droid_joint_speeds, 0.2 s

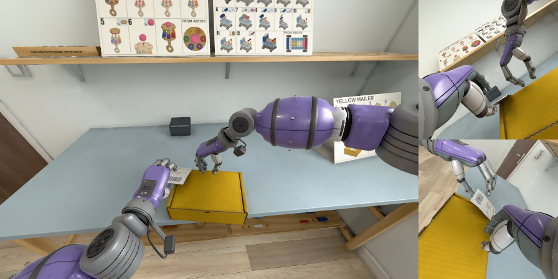R joints 126 30 -106 92 105 -44 -20, 535 2 101, -1 -4 -100, 27 96 -5, 21, tips 15 29 124, 21 65 126, 4 65 125, -13 66 121. L joints 40 45 -43 142 -31 -62 65, 483 118 126, 71 -8 -69, -69 7 -72, 34, tips 15 -21 124, 21 -70 125, 4 -71 125, -12 -71 122. Torso joints 362. Base. Head 0 36. Camera 194 0 478, 81 0 -58, 0 -100 0

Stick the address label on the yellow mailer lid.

[-0.13, 0.06, 0.13, 0.03, 0.17, -0.06, -0.54, 0.78, 0.000, 0.000, 0.000, 0.000, 0.000, 0.000, 0.000, 0.000, 0.000, 0.000, 0.000, 0.000, -0.15, 0.95, 0.53, -0.01, 0.50, 0.58, 0.59, 0.57, -0.001, 0.015, 0.000, 0.000, -0.009, 0.000, 0.000, -0.009, 0.000, 0.000, -0.010, 0.000, -0.003, 0.000, 0.000, 0.00, 0.00, 0.00]
